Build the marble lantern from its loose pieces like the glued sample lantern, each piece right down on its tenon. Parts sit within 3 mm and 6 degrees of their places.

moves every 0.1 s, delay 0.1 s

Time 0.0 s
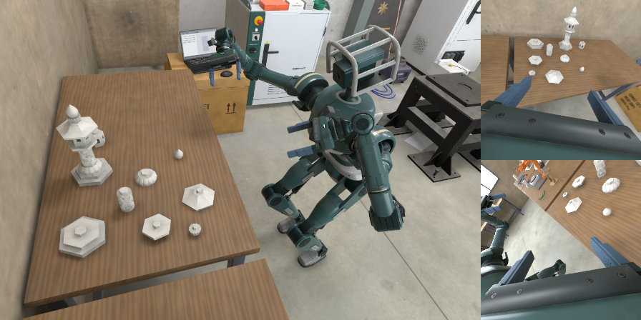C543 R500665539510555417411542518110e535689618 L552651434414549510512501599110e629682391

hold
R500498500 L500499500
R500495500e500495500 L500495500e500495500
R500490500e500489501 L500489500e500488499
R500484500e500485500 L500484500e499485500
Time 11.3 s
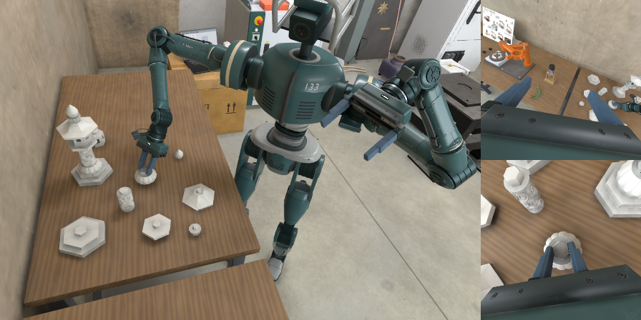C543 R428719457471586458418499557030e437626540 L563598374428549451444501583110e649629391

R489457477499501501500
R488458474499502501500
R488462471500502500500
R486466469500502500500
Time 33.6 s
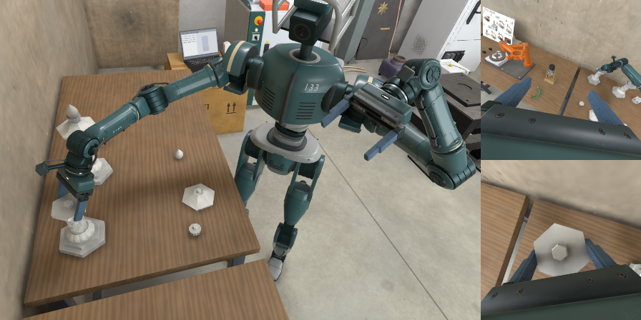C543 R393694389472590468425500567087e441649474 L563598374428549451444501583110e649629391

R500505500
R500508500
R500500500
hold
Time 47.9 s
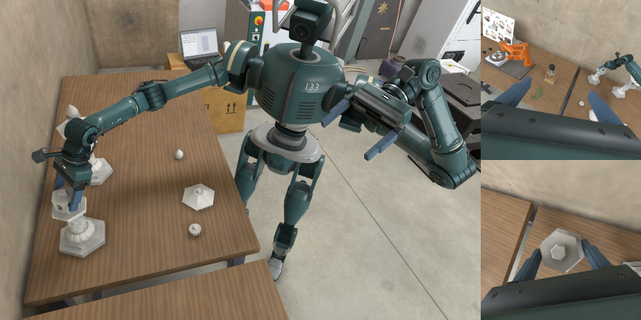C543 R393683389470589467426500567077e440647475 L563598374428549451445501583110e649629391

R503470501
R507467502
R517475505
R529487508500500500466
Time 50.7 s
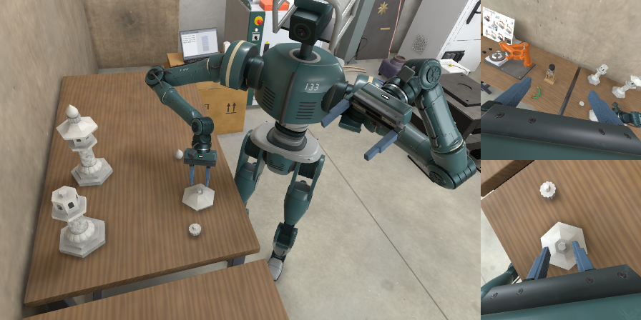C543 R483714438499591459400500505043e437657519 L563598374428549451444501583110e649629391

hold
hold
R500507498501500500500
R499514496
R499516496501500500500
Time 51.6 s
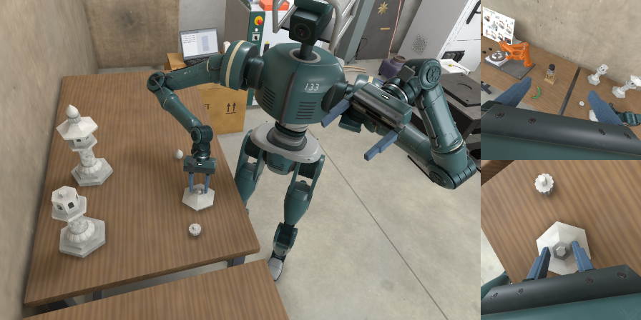C543 R482721437499592460400501505043e438661518 L563598374428549451444501583110e649629391

R500500500500500500460
R500500500500500500460
R500500500500500500461
hold
hold
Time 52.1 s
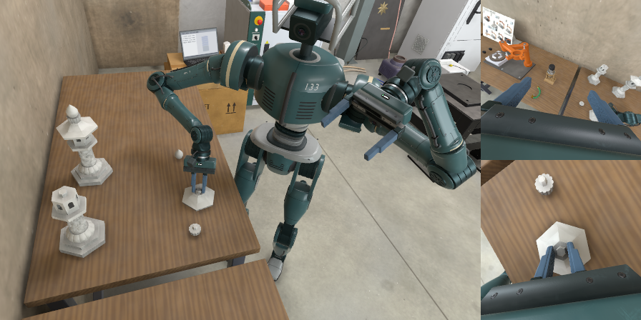C543 R482721437499592460400501505021e438661518 L563598374428549451445501583110e649629391

hold
hold
hold
R498490499
R494479497
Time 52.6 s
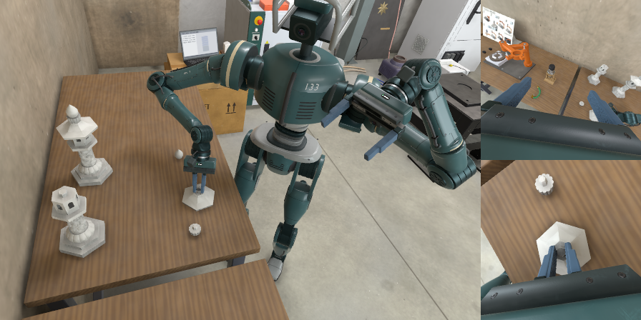C543 R482721437499592461400501505018e438661518 L563598374428549451444501583110e649629391

R485469490499503500500
R474463484499506500500
R467462479499507500500
R464464478499508501500
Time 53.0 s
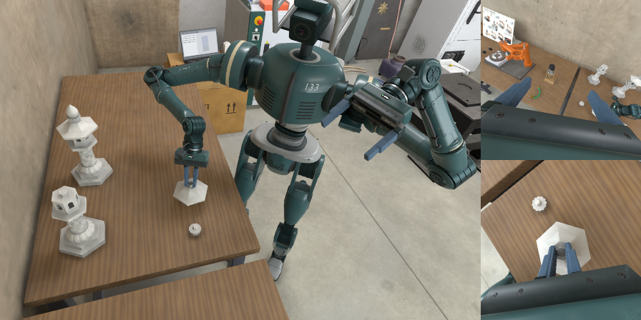C543 R473707432497592461401501510018e436656517 L563598374428549451444501583110e649629391

R463465478500509501500
R462465477500510500500e496489489
R463465477499511500500e497490486
R463465478499512501500
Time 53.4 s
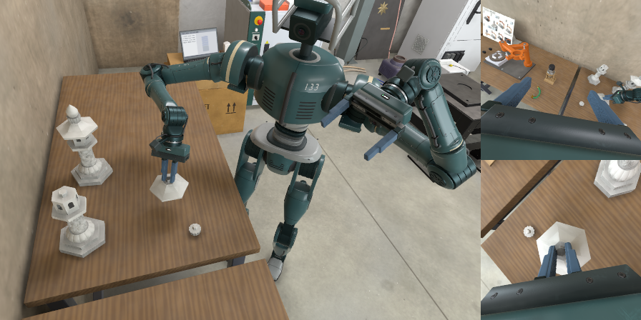C543 R456692423491592462403501525018e434650513 L563598374428549451444501583110e649629391

R462465478499512501500
R463465478499511500500
R463465478499511500500
R463465479500511501500
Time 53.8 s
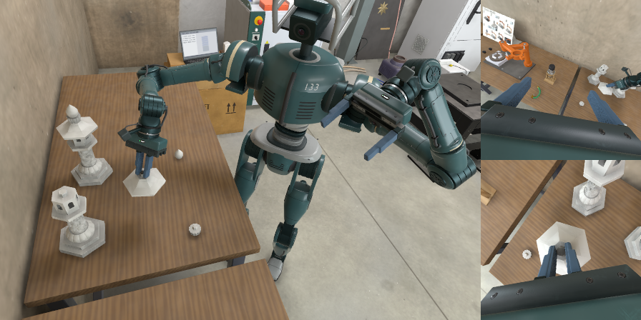C543 R439678413484592464409501541018e433648505 L563598374428549451444501583110e649629391

R463465479500511501500
R463466478499511501500
R461470476499510501500
R459477475499510501500
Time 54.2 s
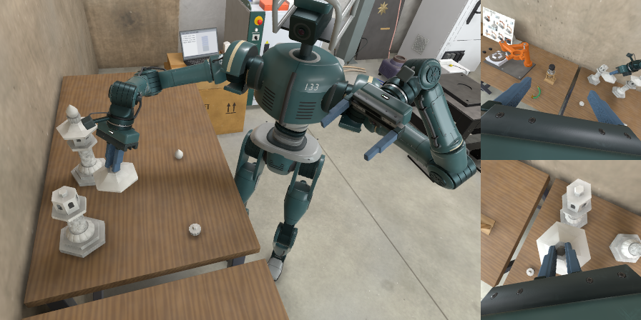C543 R422663404478592467417500556018e433644492 L563598374428549451444501583110e649629391

R456486474499509501500
R455495474499507501500
R460500476500505501500
R467502480500503501500
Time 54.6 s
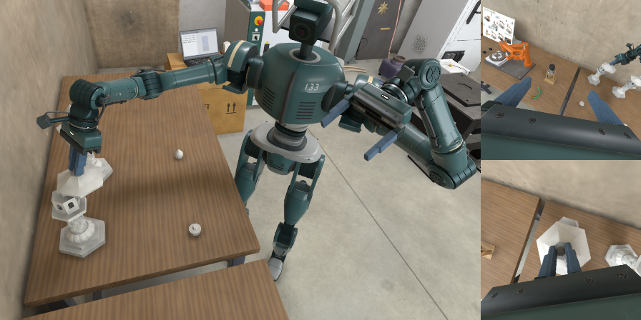C543 R402659394474592470425500566018e437638478 L563598374428549451444501583110e649629391

R479503487
R490504494
R496503497
R498502499
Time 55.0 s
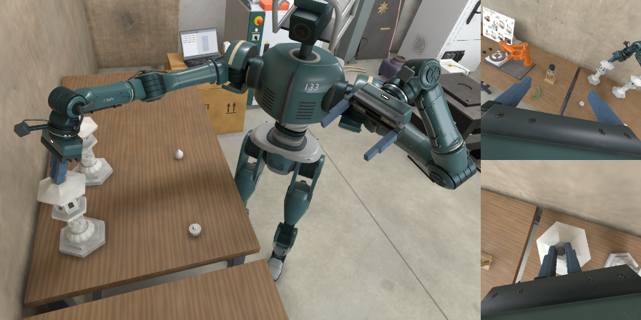C543 R394661389473592471426500567018e440634469 L563598374428549451444501583110e649629391

R499500500
R500499500
hold
R500498500
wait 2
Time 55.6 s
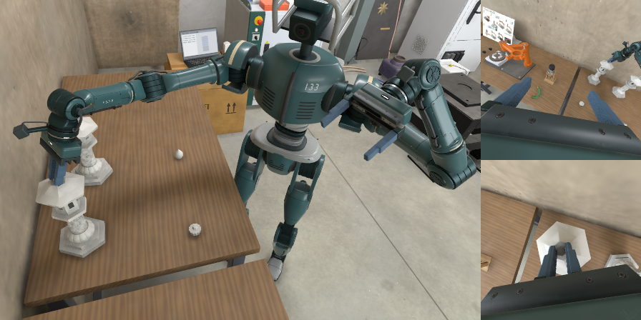C543 R393662389473592471426500567018e441634468 L563598374428549451444501583110e649629391

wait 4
R501497501
hold
hold
R501498500
hold
R501500500499500500500
R501501500
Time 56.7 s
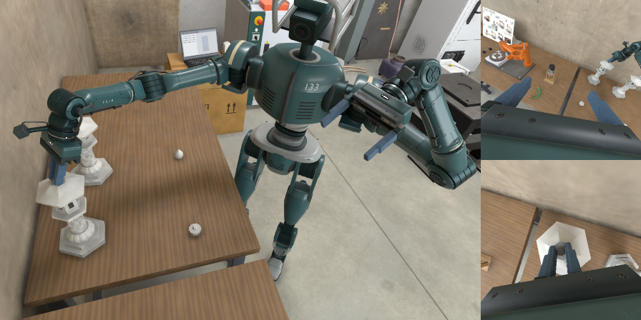C543 R393662389473592471426500567018e441634468 L563598374428549451444501583110e649629391

R501502500
R501503500
R500504501
R500504501
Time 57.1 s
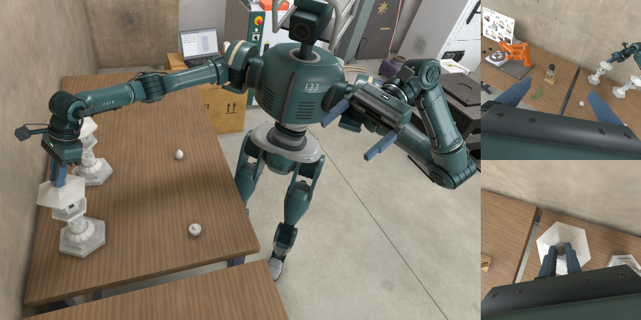C543 R393664388473592470426500567018e440635469 L563598374428549451444501583110e649629391

R501504501
R501503501
R501503500
R501504500
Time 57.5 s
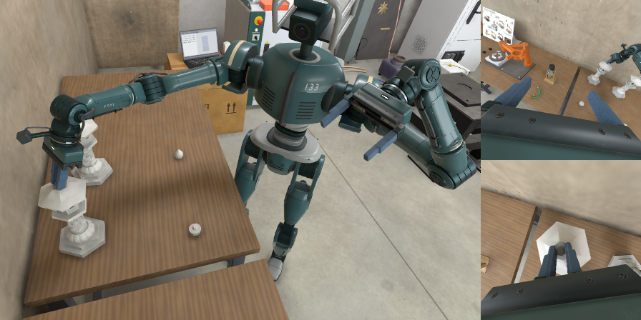C543 R393666389473591470426500567018e440637470 L563598374428549451444501583110e649629391

R501507500
R500499500
hold
hold
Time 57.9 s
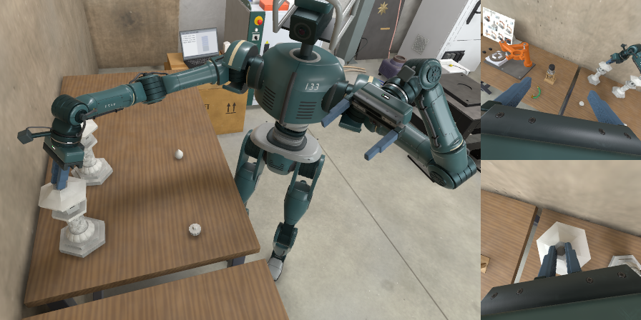C543 R393666389473591470426500567018e440637470 L563598374428549451444501583110e649629391

hold
hold
hold
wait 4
R500500500500500500520
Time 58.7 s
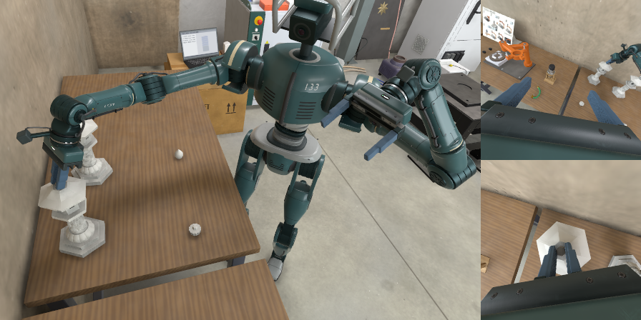C543 R393666388473591470426500567018e440637470 L563598374428549451444501583110e649629391

hold
hold
hold
hold
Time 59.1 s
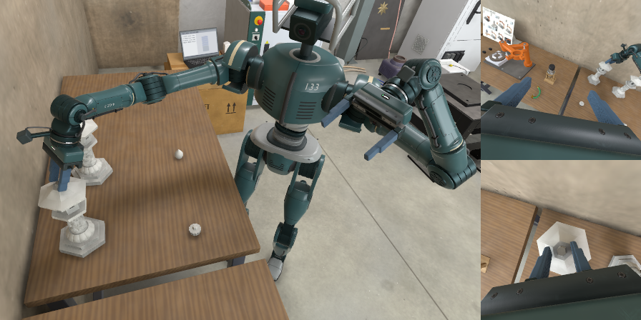C543 R393666388473591470426500567038e440637470 L563598374428549451445501583110e649629391

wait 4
R500501500
hold
hold
R501491501
R503483503
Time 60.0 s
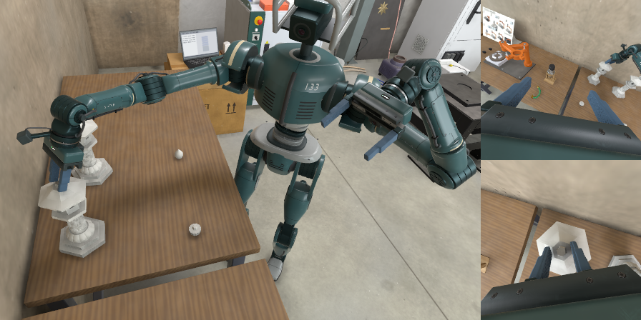C543 R393667388473591470426500567038e440637470 L563598374428549451444501583110e649629391

R507482509
R513488515500500500529
R521495524
R527499531
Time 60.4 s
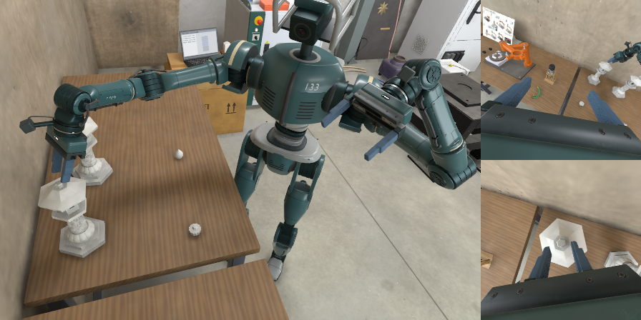C543 R397660392473591470426500567044e438636474 L563598374428549451445501583110e649629391

R531501536
R533502538
R534502537
R533502536
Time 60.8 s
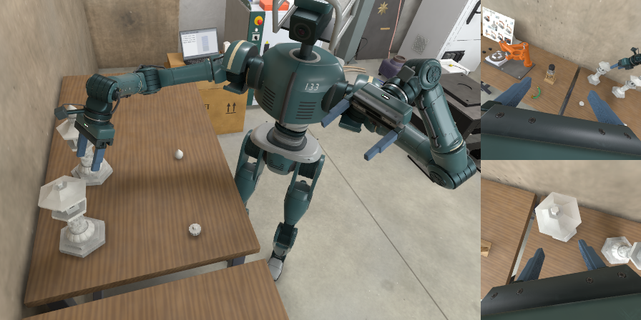C543 R410660407472591469426500567067e433641491 L563598374428549451445501583110e649629391

R529502532
R524502527
R518502520
R512502514
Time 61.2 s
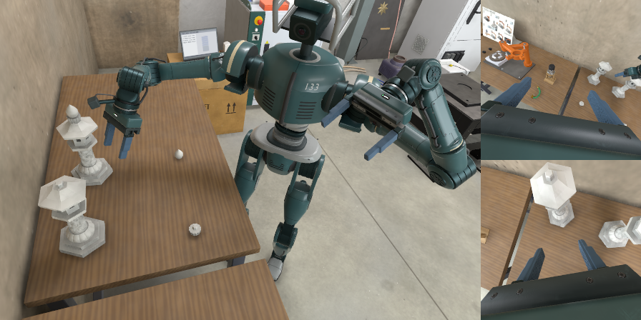C543 R424660420472591469426500567067e431641505 L563598374428549451445501583110e649629391

R506501507
R502500502
hold
hold
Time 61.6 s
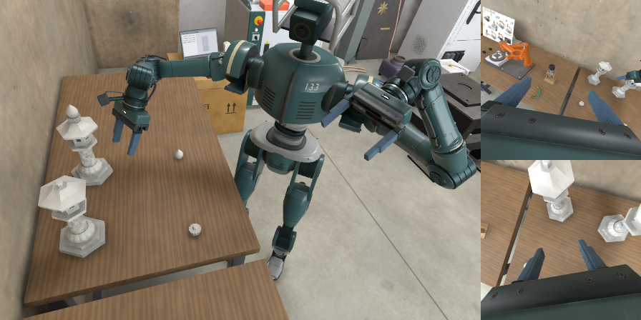C543 R427661424473591470426500567067e431641508 L563598374428549451444501583110e649629391

B501502500
B503506500
B506513500
B510519500
